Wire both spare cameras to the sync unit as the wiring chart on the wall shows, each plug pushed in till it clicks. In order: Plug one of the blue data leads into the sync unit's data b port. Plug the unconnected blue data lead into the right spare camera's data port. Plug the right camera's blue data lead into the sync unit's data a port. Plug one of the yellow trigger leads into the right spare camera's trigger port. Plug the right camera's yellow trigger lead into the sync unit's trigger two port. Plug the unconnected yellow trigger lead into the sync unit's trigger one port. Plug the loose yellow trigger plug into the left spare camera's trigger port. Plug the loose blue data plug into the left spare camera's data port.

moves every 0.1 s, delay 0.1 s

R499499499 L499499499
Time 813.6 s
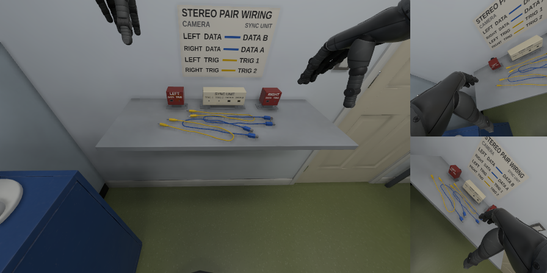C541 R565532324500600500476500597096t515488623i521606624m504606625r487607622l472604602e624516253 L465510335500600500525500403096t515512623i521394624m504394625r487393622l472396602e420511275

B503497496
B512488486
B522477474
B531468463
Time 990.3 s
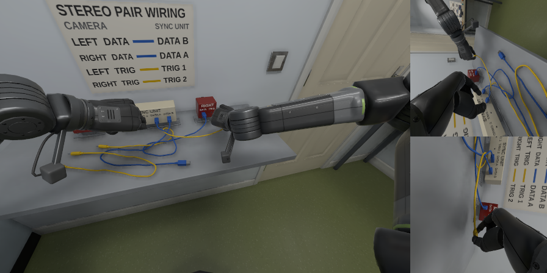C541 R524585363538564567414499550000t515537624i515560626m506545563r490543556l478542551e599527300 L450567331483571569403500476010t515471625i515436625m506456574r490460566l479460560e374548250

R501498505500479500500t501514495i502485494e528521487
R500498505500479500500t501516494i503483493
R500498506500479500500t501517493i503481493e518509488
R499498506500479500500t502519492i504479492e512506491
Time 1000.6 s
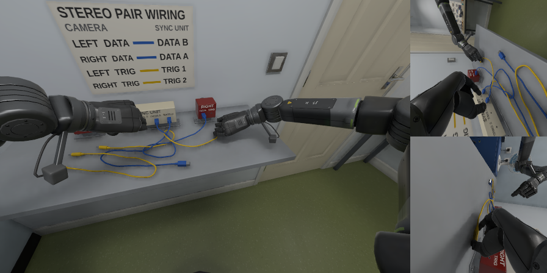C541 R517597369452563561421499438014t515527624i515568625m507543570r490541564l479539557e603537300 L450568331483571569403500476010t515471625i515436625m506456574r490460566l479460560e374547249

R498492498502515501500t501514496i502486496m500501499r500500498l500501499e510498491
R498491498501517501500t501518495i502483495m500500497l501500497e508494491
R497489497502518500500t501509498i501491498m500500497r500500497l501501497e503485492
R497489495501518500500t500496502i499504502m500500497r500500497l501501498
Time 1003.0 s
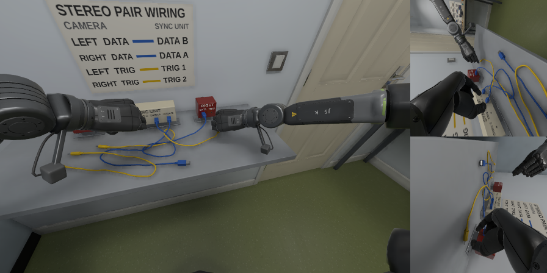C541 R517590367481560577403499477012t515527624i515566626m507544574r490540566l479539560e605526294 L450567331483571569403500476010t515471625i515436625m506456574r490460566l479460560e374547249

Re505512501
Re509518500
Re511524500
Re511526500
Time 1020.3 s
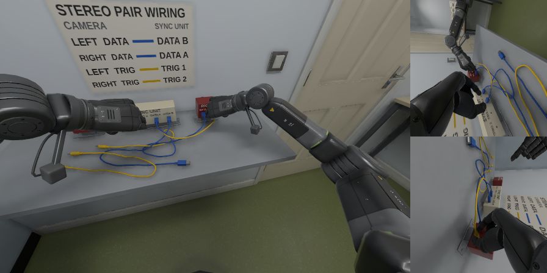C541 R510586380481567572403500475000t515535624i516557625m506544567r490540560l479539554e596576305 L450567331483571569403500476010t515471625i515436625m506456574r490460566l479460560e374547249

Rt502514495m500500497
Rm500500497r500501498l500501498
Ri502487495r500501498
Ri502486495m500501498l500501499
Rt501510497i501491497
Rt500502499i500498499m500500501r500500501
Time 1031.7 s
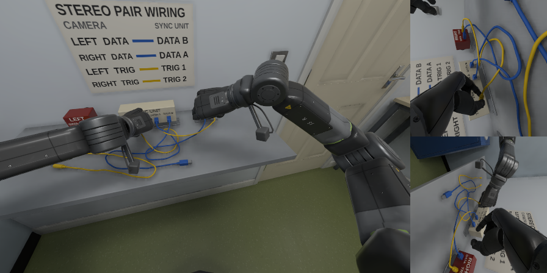C541 R501566347482571568403499475010t515529624i515565625m506544574r490540566l478539560e598566306 L442585353448560561424500435000t515463624i516440625m507455563r490457556l478458551e384552264

L498500508500520499500t502482493e489496486
L498500508500520500500e491492488
L498500507501521500500e493491490
L499501506500519499500e495489492
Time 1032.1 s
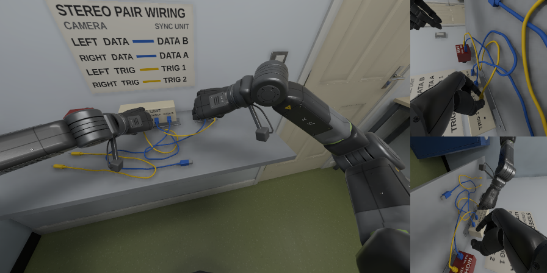C541 R501566347482571568403499475010t515529624i515565625m506544574r490540566l478539560e598566306 L443586357469560574408500462000t515462624i516440625m507455563r490457556l478458551e380550259

L498500505500515499500
L498498504501509500500t503485495i503516495
Lt502491497i502510497
L500499500500501500500t501493498i501509497
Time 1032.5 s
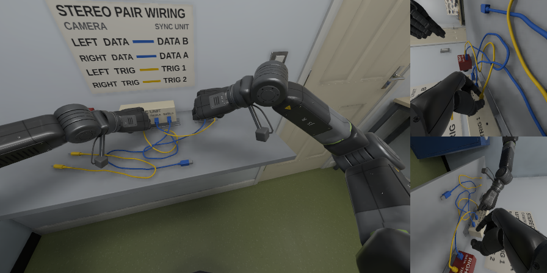C541 R501567347482571568403499475010t515529624i515565625m506544574r490540566l478539560e598566306 L442586360481560578403501475000t515463624i516440626m507455563r490457556l478458551e380547258

Lt501492498
hold
Li501508497
hold
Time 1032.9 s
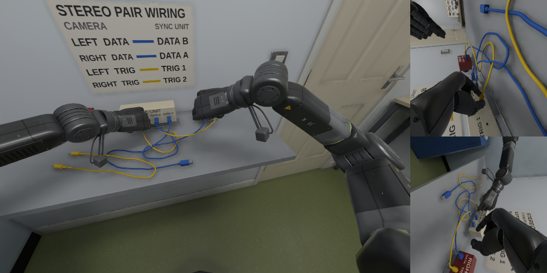C541 R501567347482571568403499475010t515529624i515565625m506544574r490540566l478539560e598566306 L442586360481560577403501475001t515463625i516440625m507455563r490457556l478458551e380547258

hold
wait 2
L501499499
hold
hold
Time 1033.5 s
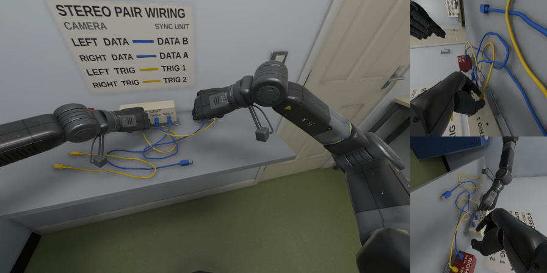C541 R501567347482571568403499475010t515529624i515565625m506544574r490540566l478539560e598566306 L443586360481560577403501475001t515463625i516440625m507455563r490457556l478458551e380547258

hold
hold
L500498499498500499500
L499498500496500499500
hold
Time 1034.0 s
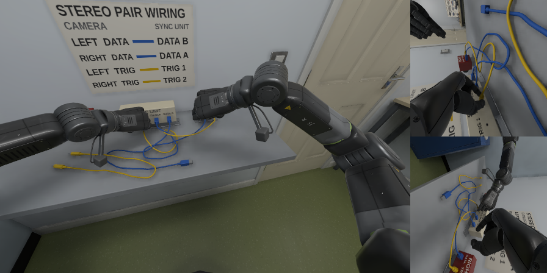C541 R501567347482571568403499475010t515529624i515565625m506544574r490540566l478539560e598566306 L442586360481562576403501475001t515463625i516440625m507455563r490457556l478458551e380546259

hold
hold
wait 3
L499499500
hold
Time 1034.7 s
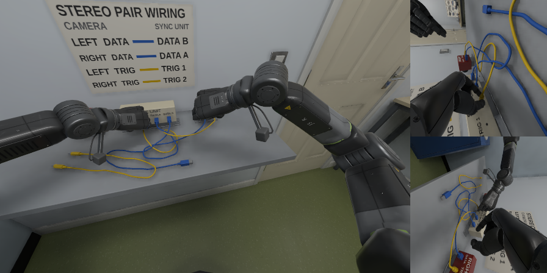C541 R501567347482571568403499475010t515529624i515565625m506544574r490540566l478539560e598566306 L442586360481563575403501475001t515463625i516440625m507455563r490457556l478458551e380546259

L499499501
L499499501
L499499501
L499499501
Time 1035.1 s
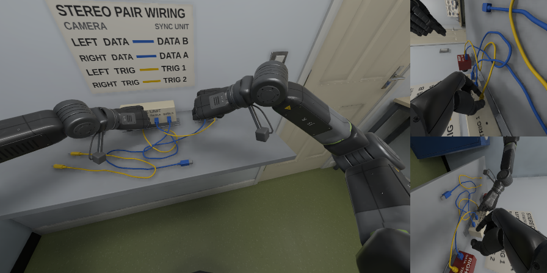C541 R501567347482571568403499475010t515529624i515565625m506544574r490540566l478539560e598566306 L442586361481563575403501475001t515463625i516440625m507455563r490457556l478458551e380546259

L499498501
L499498502
hold
L499499502
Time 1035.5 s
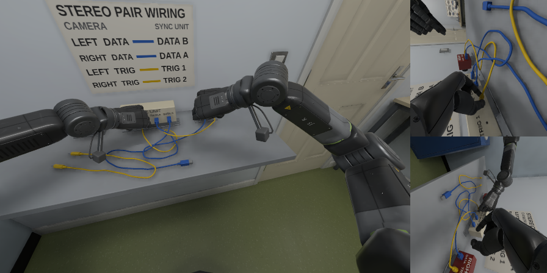C541 R501567347482571568403499475010t515529624i515565625m506544574r490540566l478539560e598566306 L441586362481563575403501475001t515463625i516440625m507455563r490457556l478458551e381546260

Lt501489496i501510497
Lt501487496i502512497
Lt501485495i502513496
Lt502484494i503516494
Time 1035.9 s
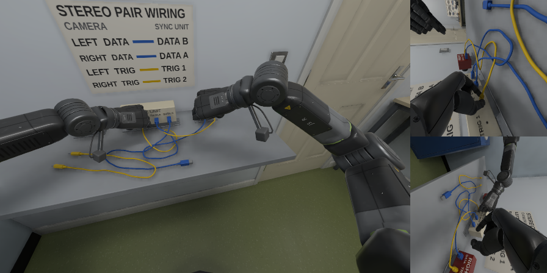C541 R501567347482571568403499475010t515529624i515565625m506544574r490540566l478539560e598566306 L441586362481563575403501475000t515462624i516440626m507455563r490457556l478458551e381546260

Lt502483493i503518493
Lt502482493i503518493
L499500502
L499500503
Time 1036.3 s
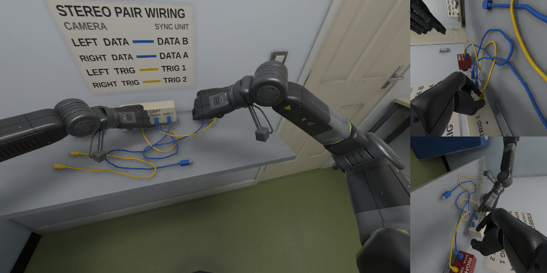C541 R501567347482571568403499475010t515529624i515565625m506544574r490540566l478539560e598566306 L441586362481563575403501475000t516462624i516441625m507455563r490457556l478458551e381546260

L499500503
hold
hold
L500500501499500499500t501486495i502514495
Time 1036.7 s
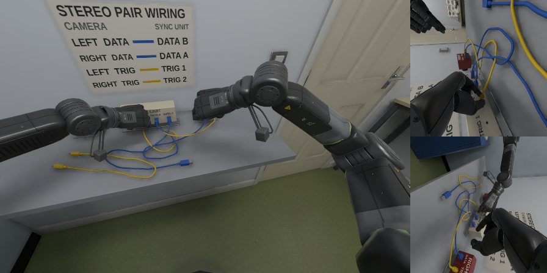C541 R501567347482571568403499475010t515529624i515565625m506544574r490540566l478539560e598566306 L441586363482563575403501476000t516462624i516441625m507455563r490457556l478458551e381546261

L500500501498500499500t500495499i500505499
L501500501497500499500t500501500i500499500
L501500501497500500500t500501500i500499500
L501501501t500501500i500498500
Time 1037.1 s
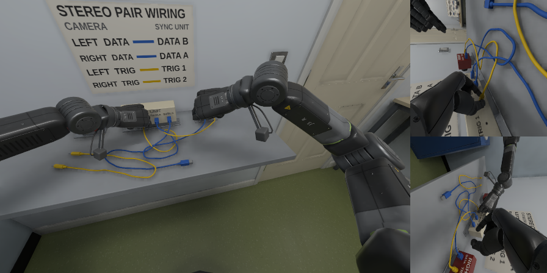C541 R501567347482571568403499475010t515529624i515565625m506544574r490540566l478539560e598566306 L442587363482566573403501476003t515465625i516439626m507455563r490457556l478458551e382546261

L501500500499500500500t500502500i500498500
Li500497500
Lt501502499i500499500
hold
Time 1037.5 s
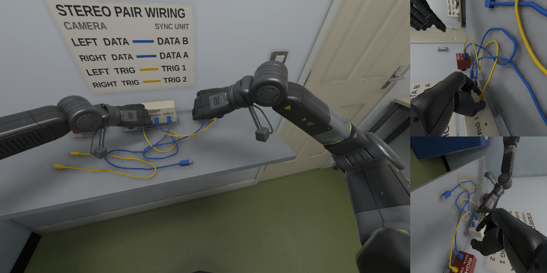C541 R501567347482571568403499475010t515529624i515565625m506544574r490540566l478539560e598566306 L442587363482567572403501475006t515467625i516437626m507455563r490457556l478458551e382546261

L500499499t500500499i500501500
Lt500501500m500500502r500501502l500501501
Lt499497501i500505500m499501512r500503510l501503509
L500498498i500505500
Lt499496500i500506500
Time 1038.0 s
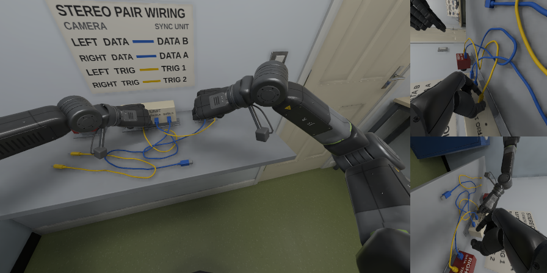C541 R501567347482571568403499475010t515529624i515565625m506544574r490540566l478539560e598566306 L442587363482567572403501476004t515467625i516439626m506456570r490459562l479461556e382546261

Lt500498499i500502499m500500502
L500498499t501486495i502514495m500500499r500500499l500500499
Lt503474489i505526488m500500497r500500497l500500497
L501498500t505466483i507533482l501500497
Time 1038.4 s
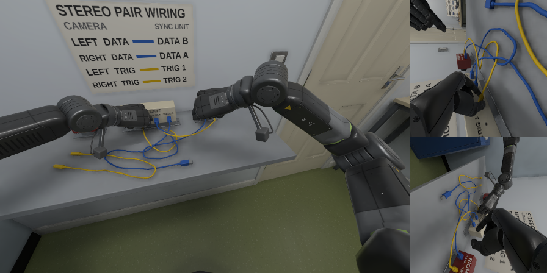C541 R501567347482571568403499475010t515529624i515565625m506544574r490540566l478539560e598566306 L442587363482567572403501476000t515464624i516442625m506456573r490460564l479461559e382546261

L500498502m500500497r500500497l501499497
L499498504m500500497r500500497
L498498505t504468484m500500497l500500498
L497498507m500500497r500500497l500500498
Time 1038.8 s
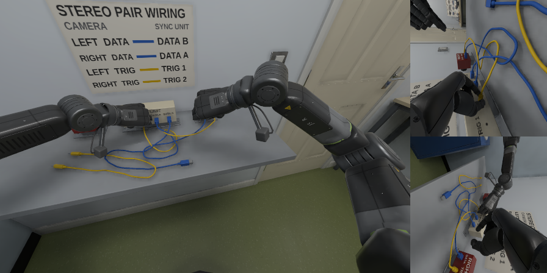C541 R501567347482571568403499475010t515529624i515565625m506544574r490540566l478539560e598566306 L442587364482567572403501476000t516463624i516443625m506456570r490460561l479460556e383546262

L497498508
L497498509t502468484m500500497r500499497l500499498
L497498509
Lm500500497r500499498l500499498
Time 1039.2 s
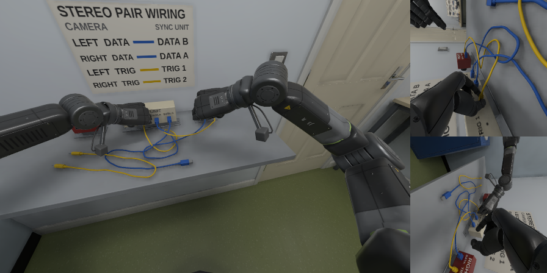C541 R501566348482571568403499475010t515529624i515565625m506544574r490540566l478539560e598566307 L442587366483567572403501476000t518464624i516443625m506456566r490459558l479460553e383547264

R500500501 L497498508
L498498504t502467484m500500497r500499499e500496499
L500497497
L501497495
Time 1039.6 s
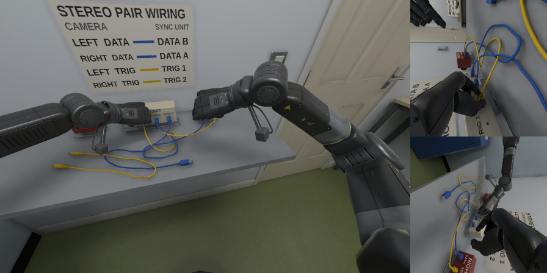C541 R501567347482571568403499475010t515529624i515565625m506544574r490540566l478539560e598566306 L441587366483567572403501476000t518464624i516443625m506455564r490458557l478459552e383545263

Lm500499499r499499499l500499499
hold
hold
Lt502482493i503517493
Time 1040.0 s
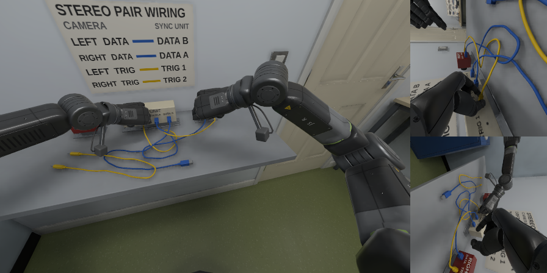C541 R501567347482571568403499475010t515529624i515565625m506544574r490540566l478539560e598566305 L442586364482567572403501475000t516464624i516443625m506455562r490457556l478458551e383545262

Lt501500500i500501500m500501500r501500500l500501501
Lt500501500i500499500
Lt500501500i500499500
Lt500501499i500498499
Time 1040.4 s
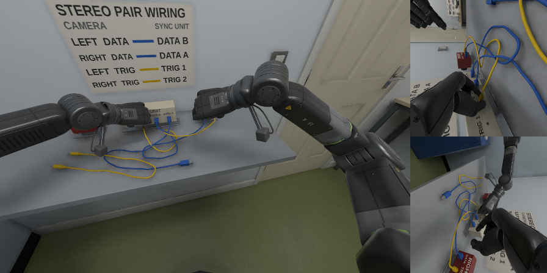C541 R501567347482571568403499475010t515529624i515565625m506544574r490540566l478539560e598566306 L442586364482567572403501476004t516467624i516441626m506455562r491458556l478459552e383545262

Lt500502499
Lt500505500i499494500m500502503r500502503l501501502
Lt499504500i499495500m500501507r499502506l501501504
Lm500500505r499501505l501501503
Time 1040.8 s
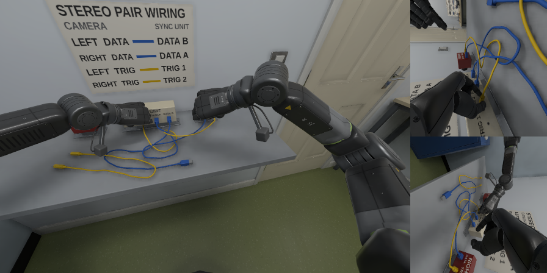C541 R501567347482571568403499475010t515529624i515565625m506544574r490540566l478539560e598566306 L442586364482567572403501476009t516471624i515436625m506457566r490459559l478460554e383545262

Lt499501500i500499500m500499507r500500503l501502503
L500498498r500500502l501502503
L501496497m500500505r500500502
L502491495500498500500r500500502
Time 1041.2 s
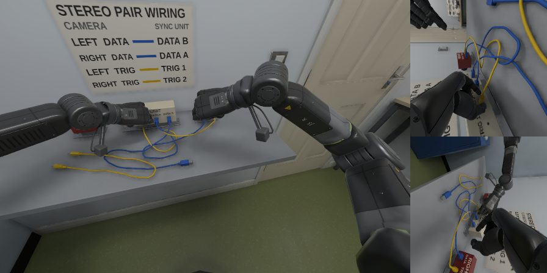C541 R501567347482571568403499475010t515529624i515565625m506544574r490540566l478539560e598566306 L442586364482567572403501476011t515472624i515434625m506456572r490460562l479462557e383545262

L503486492500496500500r500500502l500499501
L503484488500491501500r500500502
L503484484500486501500r500500502l500499501
L500486483501482501500
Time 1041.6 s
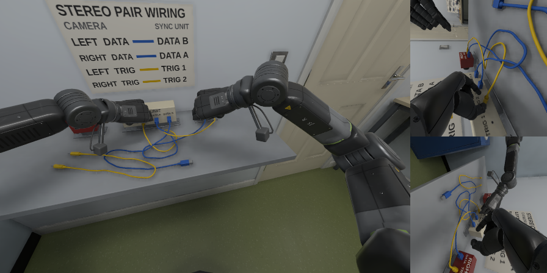C541 R501567347482571568403499475010t515529624i515565625m506544574r490540566l478539560e598566306 L443581361476567571405500468011t515472624i515435625m506457574r490460565l479461559e383541261

L493491484501480501500l500500501
L484496485501479501500
L476499486502478501500e496500495
L472501486502478501500e496498494
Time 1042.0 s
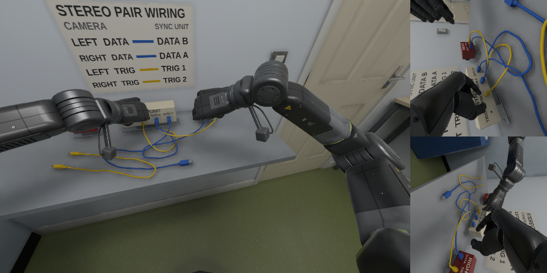C541 R501566347482571568403499475010t515529624i515565625m506544574r490540566l478539560e598566306 L437578354455565561419500441011t515472624i515435625m506457574r490460566l479461560e381540259

L472501486501479501500
L474500486501479501500
L475503485500479502500
L474503486501479502500
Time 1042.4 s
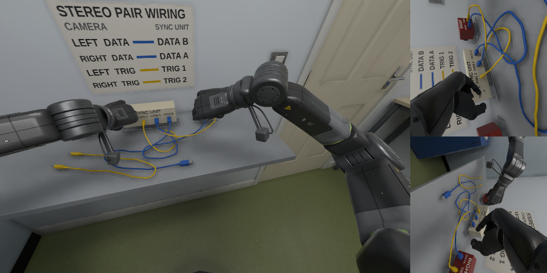C541 R501567347482571568403499475010t515529624i515565625m506544574r490540566l478539560e598566306 L427579349440564549437500423011t515472624i515435625m506457574r490460566l479461560e380540258

L471502487501479502500
L470502487501479501500
L471502486500479501500
L473502486500479501500e503497503
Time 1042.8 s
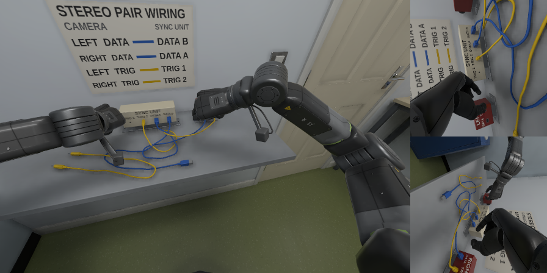C541 R501567347482571568403499475010t515529624i515565625m506544574r490540566l478539560e598566306 L413581343427562528464500407011t515472624i515435625m506457574r490460566l479461560e380541257

L474502487501479502500
L475504488501481502500
L474508489501484502500
L475514489500489501500
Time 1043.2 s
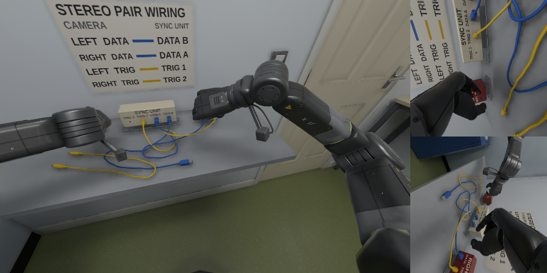C541 R501566347482571568403499475010t515529624i515565625m506544574r490540566l478539560e598566306 L404582338421561511487501401011t515472624i515435625m506457574r490460566l479461560e380541257

L478519488
L483519490500498500500
L488514492
L493508496
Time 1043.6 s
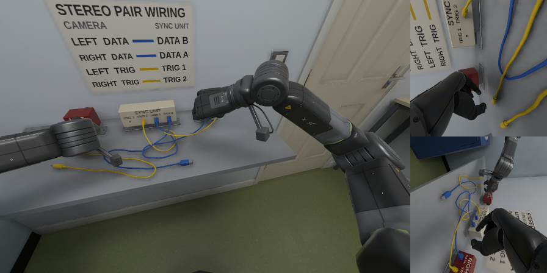C541 R501566347482571568403499475010t515529624i515565625m506544574r490540566l478539560e598566306 L396589334420560505494501400011t515472624i515435625m506457574r490460566l479461560e377545254

hold
hold
hold
L499504499
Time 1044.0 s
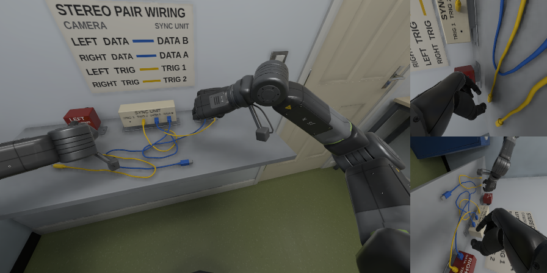C541 R501566347482571568403499475010t515529624i515565625m506544574r490540566l478539560e598566306 L395590333420560505495501400011t515472624i515435625m506457574r490460566l479461560e377545253

L498510499500499500500e501502502
L496514499500498500500e501502502
L497513500e501504503
L498511500
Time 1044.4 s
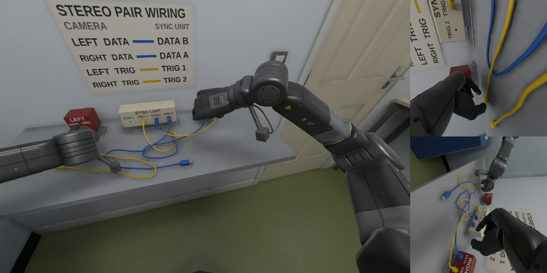C541 R501567347482571568403499475010t515529624i515565625m506544574r490540566l478539560e598566306 L394595334420560504496501400011t515472624i515435625m506457574r490460566l479461560e377546254

L499509499
hold
hold
Lt501495499i501505499m500500499r500500499l500500499
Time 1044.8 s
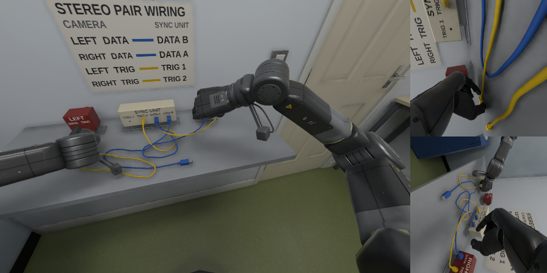C541 R501566347482571568403499475010t515529624i515565625m506544574r490540566l478539560e598566306 L394597333420560504496501400011t514472624i515435625m506457574r490460566l479461560e377547254

Lt502490498i502510498m500500497r500500497l501500497
Lt502488497i502512497
Lt502487496i502514495m500500497r500500497l501499497
L499502498t501488496i502514495m500500497r500500497l501500497
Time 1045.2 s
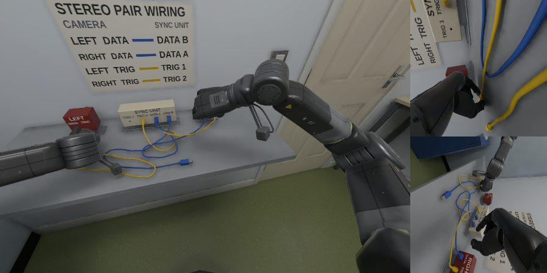C541 R501566347482571568403499475010t515529624i515565625m506544574r490540566l478539560e598566306 L394597334420560504496501400000t515464622i516441624m507457570r490460562l479461556e377547254

Li502513496m500500497r500500497l500500498
Lm500500497r500500497l500500498
Lt501488496i502513495m500500497r500500497l500500498
Lt502487496i503514495m500500497l500499498
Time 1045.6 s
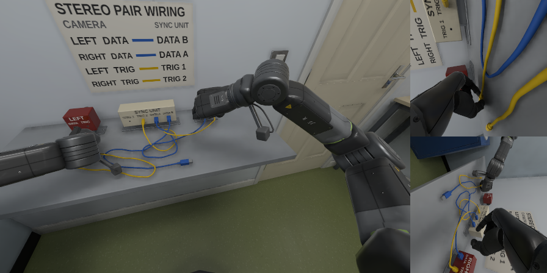C541 R501566347482571568403499475010t515529624i515565625m506544574r490540566l478539560e598566306 L393597334420560504496501400000t515464622i516441624m507456567r490460559l479461553e377547254

Lm500500497r500499498
hold
L499501498i502515495m500499498l500499499
L499500498r499499499
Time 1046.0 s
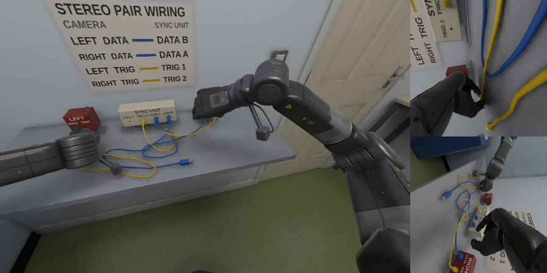C541 R501566347482571568403499475010t515529624i515565625m506544574r490540566l478539560e598566306 L393597334420560504496502400000t515463623i516441624m507456563r491459557l479460552e377547254

L503496498499502500500
L510489497499507500500
L520482497500512500500t502488497i502512496m500499500r500499499l500499499
L528478498500517500500t501494499i501507498
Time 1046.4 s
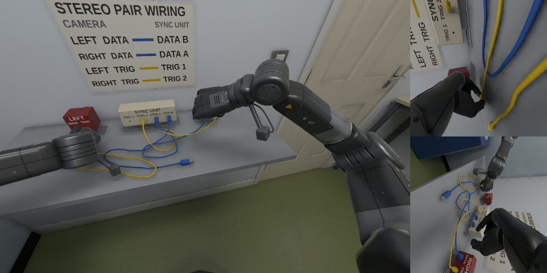C541 R501566347482571568403499475010t515529624i515565625m506544574r490540566l478539560e598566306 L397593333421560510488501401000t515464623i516441625m507455563r490458557l478459551e376545252

L531479499500519500500t501496499i501505499r500499499
L531480502500521500500e497490492
L531485506500521499500t501494498i501507498e499490495
L531490511500521499500t500492498i501508498
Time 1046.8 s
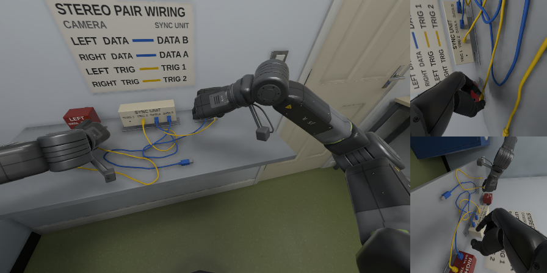C541 R501567347482571568403499475010t515529624i515565625m506544574r490540566l478539560e598566306 L411586336428560534458501409002t516464624i516441625m507455563r490457556l478458551e375543250

L531496515500521500500t500490497i501510497
L531498518500521500500t501489497i502511496
L531498520500521500500t501487496i502513495
L531498520500521499500t501486495i502515494
